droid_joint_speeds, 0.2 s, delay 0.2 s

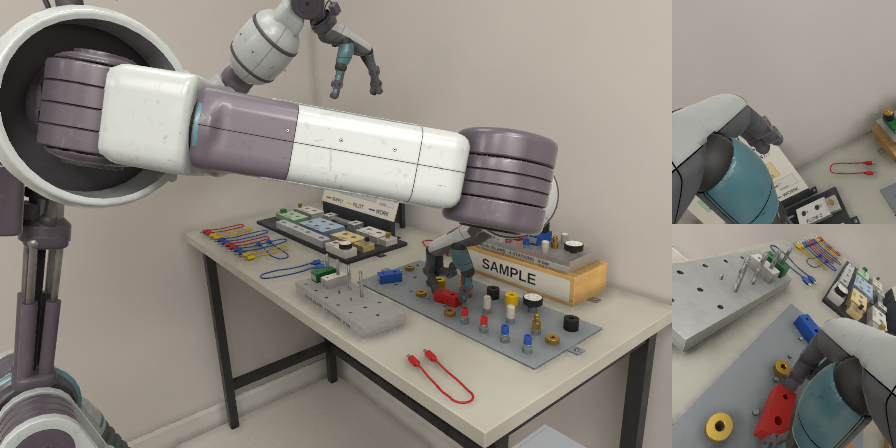R joints 87 46 -92 82 -64 57 107, 700 -185 885, 0 0 -100, -8 100 0, 33, tips 21 21 153, 21 94 155, 8 54 90. L joints 91 35 -45 102 52 -105 45, 752 159 1325, 0 0 -100, -100 0 0, 119, tips 22 14 152, 30 -130 154, 6 -130 154. Torso joints 534. Camera -125 -869 1372, 58 76 -29, 78 -62 -7

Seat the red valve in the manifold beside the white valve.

[0.19, 0.00, 0.06, 0.20, 0.05, 0.35, -0.09, 0.86, 0.000, 0.000, 0.000, 0.000, 0.000, 0.000, 0.000, 0.000, -0.012, 0.00, 0.00, 0.00, 0.00, 0.00, 0.00, 0.00, 0.00, 0.000, 0.000, 0.000, 0.000, 0.000, 0.000, 0.000, 0.000, 0.000, 0.000]
